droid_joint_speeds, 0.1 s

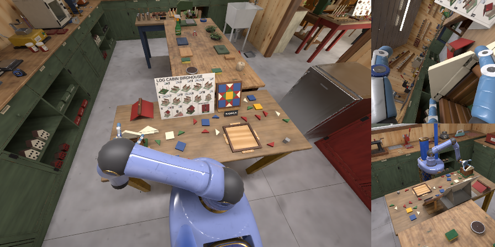R joints -73 60 4 104 -107 90 -16, 414 428 158, 100 2 2, 2 1 -100, 142, tips 0 -91 142, 80 46 141, -80 46 141. Torso joints 596. Base. Head -8 55. Camera 11 141 770, 57 -8 -82, -14 -99 0

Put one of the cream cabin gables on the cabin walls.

[0.00, 0.01, 0.00, -0.01, -0.01, 0.00, 0.01, 0.00, 0.000, 0.000, 0.000, 0.000, 0.000, 0.000, 0.000, 0.000, 0.000, 0.000, 0.000, 0.000, 0.00, 0.00, 0.00]
